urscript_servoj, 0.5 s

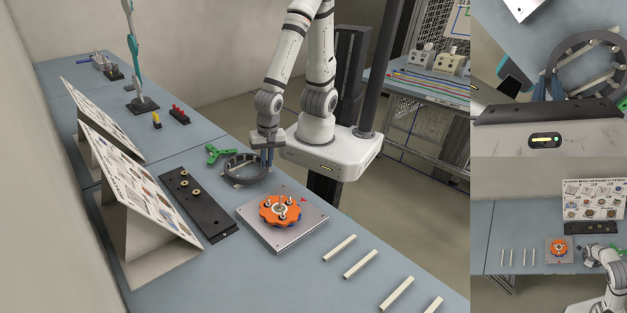R joints 4 7 142 -1 31 130, 368 -21 39, 0 -1 -100, 73 -68 0, 11. Torso joints 455. Camera 1033 436 619, -61 -55 -56, -65 76 -4
servoj([0.0640, 0.1150, 2.4773, -0.0100, 0.5483, 2.2691])
rq_move(230)
set_torso([0.455])

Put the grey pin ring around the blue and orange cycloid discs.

servoj([0.0631, 0.0240, 2.4412, -0.0088, 0.6760, 2.2692])
rq_move(254)
